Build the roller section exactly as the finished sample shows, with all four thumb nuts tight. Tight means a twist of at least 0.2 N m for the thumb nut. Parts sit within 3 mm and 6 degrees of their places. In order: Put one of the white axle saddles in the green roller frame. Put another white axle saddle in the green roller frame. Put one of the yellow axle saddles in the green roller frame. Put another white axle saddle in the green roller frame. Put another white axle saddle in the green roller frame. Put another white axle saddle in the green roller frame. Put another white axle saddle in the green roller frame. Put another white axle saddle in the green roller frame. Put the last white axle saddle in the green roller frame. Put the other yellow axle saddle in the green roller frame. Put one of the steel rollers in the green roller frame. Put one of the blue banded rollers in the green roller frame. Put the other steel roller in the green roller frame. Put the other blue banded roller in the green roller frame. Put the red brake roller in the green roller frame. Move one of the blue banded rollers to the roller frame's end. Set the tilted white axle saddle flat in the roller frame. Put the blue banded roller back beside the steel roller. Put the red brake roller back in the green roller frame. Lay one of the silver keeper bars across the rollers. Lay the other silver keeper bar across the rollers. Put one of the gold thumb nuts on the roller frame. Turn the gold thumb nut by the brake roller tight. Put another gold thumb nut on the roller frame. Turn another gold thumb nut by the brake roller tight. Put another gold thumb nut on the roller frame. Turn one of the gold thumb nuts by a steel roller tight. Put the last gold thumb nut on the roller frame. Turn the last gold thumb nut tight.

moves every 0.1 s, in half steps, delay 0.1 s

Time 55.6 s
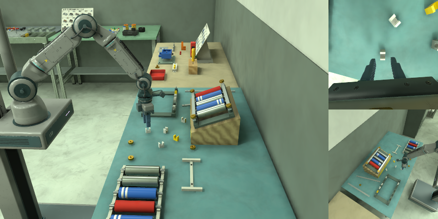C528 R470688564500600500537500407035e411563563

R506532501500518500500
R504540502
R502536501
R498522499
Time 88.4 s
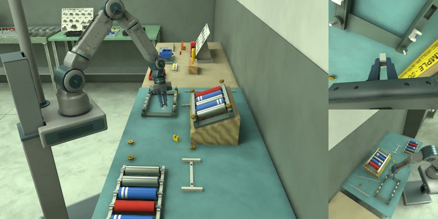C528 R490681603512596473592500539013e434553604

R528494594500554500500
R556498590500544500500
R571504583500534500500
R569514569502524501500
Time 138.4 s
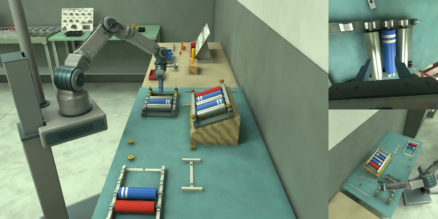C528 R486679642498591458493458410054e419579638

R492490389506500501500e497444465
R493496386504500500500
R493498386504500500500
R494500388504500500500
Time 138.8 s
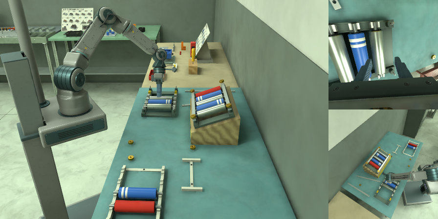C528 R484676619498592462493462408054e418566630

R495500391507500499500
R491500395507500499500
R486500395507500499500
R489500395507500499500
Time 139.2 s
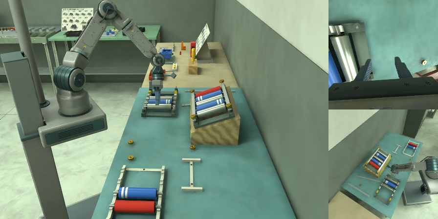C528 R483676596498594467493467406054e423558619

R493500392506500501500
R493500392506500501500
R490500393507500499500
R487500394507500499500
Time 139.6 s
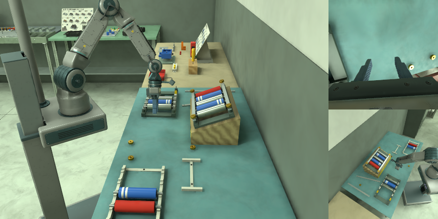C528 R481677573498596472493472404054e430551606

R487498394507500499500
R488500392507500499500
R489502390507498499500
R488502392509498500500
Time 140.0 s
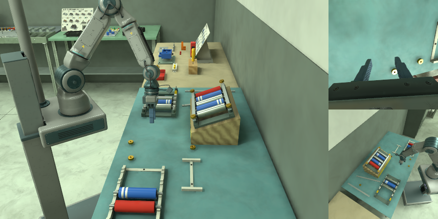C528 R478677550499597477493477403054e436546588

R490502393509500500500
R492500394507500499500
R494498393507500499500
R494498395507500499500e509506418
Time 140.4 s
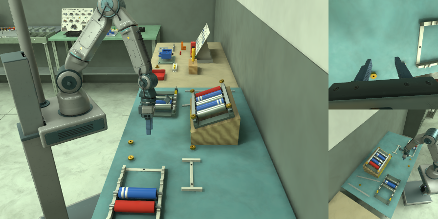C528 R476677527499599483494483402054e440544567

R495500395507500499500e507510421
R494500395507500499500
R491500391507500499500
R489500390506500501500
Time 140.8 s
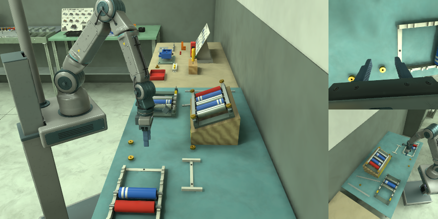C528 R474677504500599489494489401054e442546548

R487500394506500501500
R487498394505500498500
R488498392505500498500
R488500392505500498500
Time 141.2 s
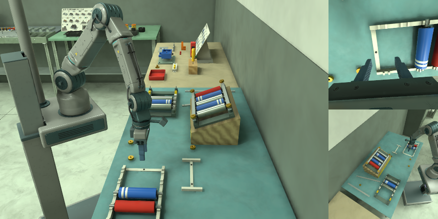C528 R472677481500600494494494400054e441550531

R490506397506500501500
R491518400504500500500
R495528411503500499500
R497536438503500499500
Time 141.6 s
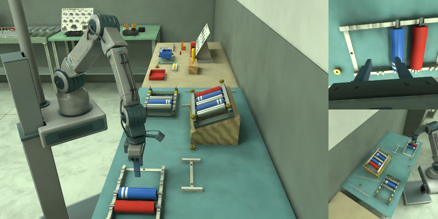C528 R469678458500600498494498400054e441558516

R500538469
R501524489
hold
hold
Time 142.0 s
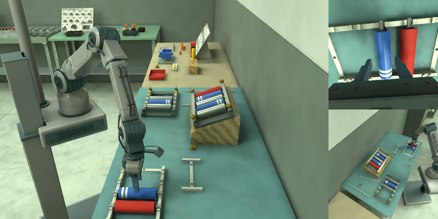C528 R469685449500600500494500400054e442566507

R499500502
R500504500
R499516497
R498528495
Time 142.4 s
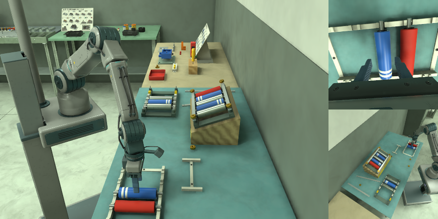C528 R469686449500600500494500400054e442566507

R497536496
R498536499
R498526499
R499516497
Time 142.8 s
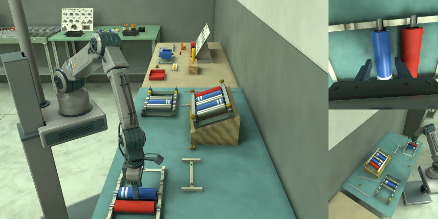C528 R468693449500600500495500400054e443570505

hold
R499502502
R499500502500502500476
hold
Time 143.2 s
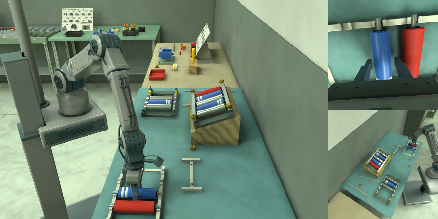C528 R468695449500600500494500400054e443572504

hold
hold
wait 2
R502468501
R502436505
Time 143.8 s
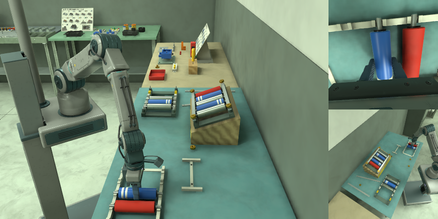C528 R468694449500600500494500400039e443572504

R500420527
R500426555497498501500
R502448583496500500500
R502470601496500500500
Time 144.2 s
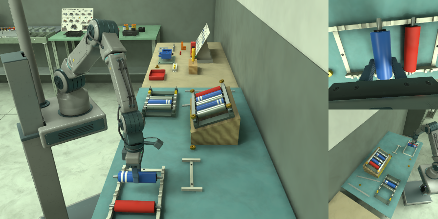C528 R469679456501600498494498400039e440561512

R505486609495500502500e503456580
R510492612495500502500e507464581
R513496611495500502500e507472577
R513498606496500500500e503476572
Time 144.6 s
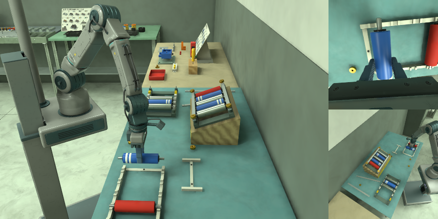C528 R470676480500600494494494400039e440550529

R510498603496500500500
R509498605495500502500
R511498605493500501500
R513496606493500501500
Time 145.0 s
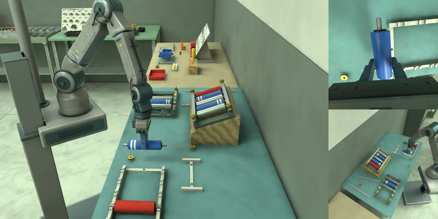C528 R473676502500599489494489401039e440546545

R508494606493500501500
R506494605493500501500
R508498606493500501500
R512502608493500501500
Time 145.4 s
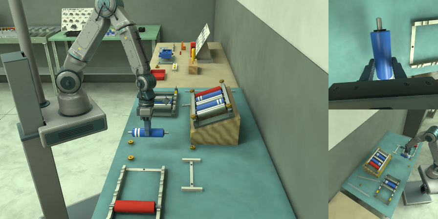C528 R475675525499599484494484402039e439543563

R510502607493500501500
R508500606494500499500
R507496604494500499500
R509496605493500501500
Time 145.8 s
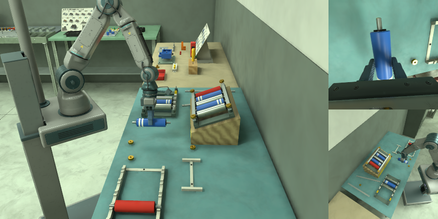C528 R477675548499598479493479403039e436544582

R510496607493500501500
R508496611493500501500
R510496612493500501500
R512498613493500501500e467530577
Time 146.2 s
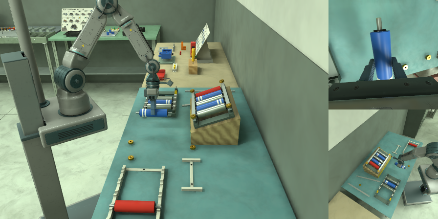C528 R479674571499596473493473404039e429547600

R510500612493500501500
R508500611494500499500
R510502607494500499500
R511504605495500502500
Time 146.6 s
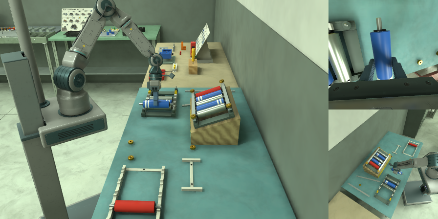C528 R481674595499595468493468406039e422554615

R513500606495500502500
R511496605494500499500
R506496605494500499500
R504500606496500500500
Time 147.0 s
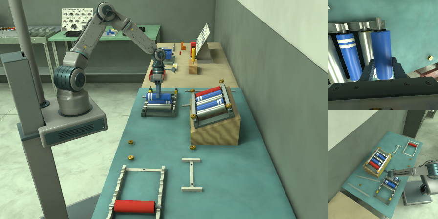C528 R484674618498593463493463407039e419562626

R506502607496500500500
R508502606496500500500
R507504608495500502500
R506510605496500500500e510570538
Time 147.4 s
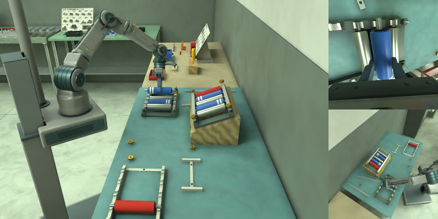C528 R485674641498591460493459409039e418572634

R507528590496500500500
R506544570
R505552536
R503548508
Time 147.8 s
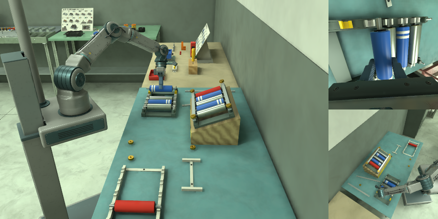C528 R486681659497590457493457410039e421588641

R501528498500500500500
R501508498
hold
hold
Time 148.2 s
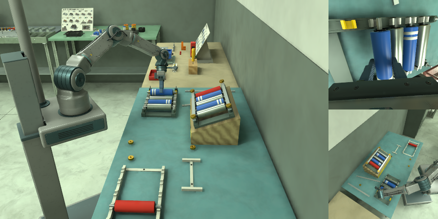C528 R487686659497590457493456410039e423593642

hold
hold
R501508498
R501516498
R501518498
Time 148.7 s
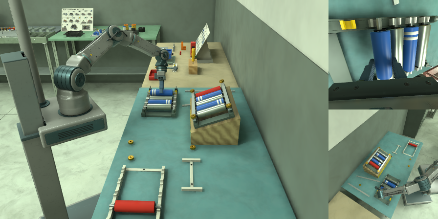C528 R487688658497590457493456410039e423593642

R503516499
R503514499
R502510501
R500506500
